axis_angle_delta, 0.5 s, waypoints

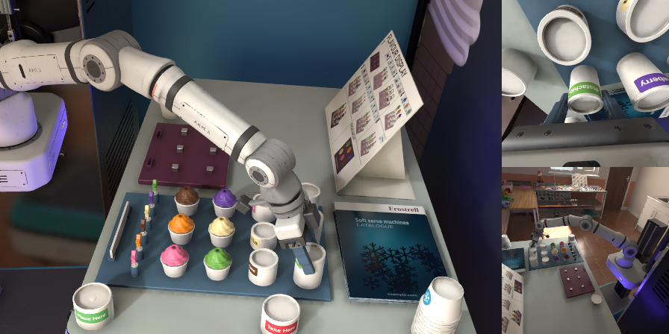R 736 -472 71, 41 -12 -91, 30 96 1, 55. Camera 495 -1275 853, 11 81 -57, 99 -10 6

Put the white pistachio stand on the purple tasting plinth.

position: -0.5 1.7 7.7; rotation: -0.15 -0.13 0.98 0.5; gripper: 4.5
